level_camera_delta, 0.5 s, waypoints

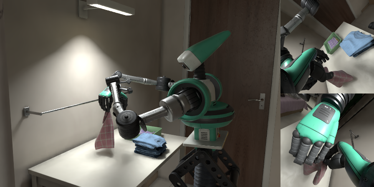R -187 324 1451, -2 100 -2, -48 -3 -88, 0, tips 15 40 124, 22 51 126, 7 50 126, -12 47 122, -28 49 109. L -113 324 1415, -17 97 15, -47 5 -88, 45, tips 15 -17 124, 21 -77 125, 4 -76 125, -12 -76 122, -28 -79 109. Base. Camera 1414, 0 15 99, 100 -1 0

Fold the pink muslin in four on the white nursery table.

R499489500t505538478i497478489m498488494r500500500l500501500 L502491498500500500499t500500500i500500500m500501500r500500500l500499500 B500500500
